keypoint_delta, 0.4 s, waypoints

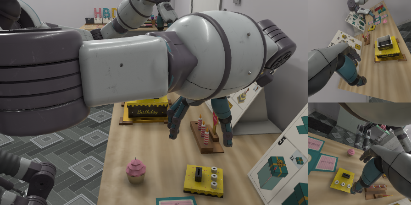R 112 338 570, -1 100 1, -95 -1 31, 110, tips 21 -7 153, 30 123 155, 6 123 155. L 58 235 1173, 0 100 0, -51 0 86, 68, tips 22 -14 153, 30 -102 155, 6 -102 154. Base. Camera 1239, 0 40 92, 100 0 0

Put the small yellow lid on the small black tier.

R509547471500500511501502482t500501500m500500500 L499500500499501504503501496t500500500i500500500m500500500
